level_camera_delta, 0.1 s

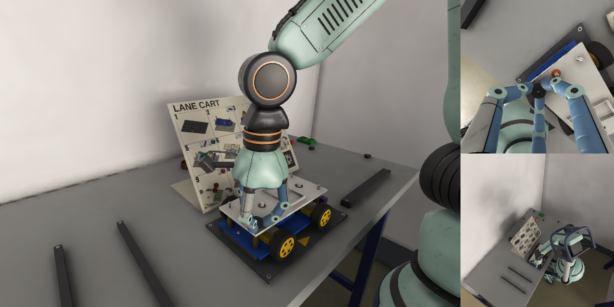R 49 271 345, 0 100 0, 52 0 85, 17, tips 0 -15 145, 18 5 146, -11 12 145. Base. Camera 360, 0 37 93, 100 0 0

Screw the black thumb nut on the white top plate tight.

R500500500500500500501t501523486i462487473m524474477
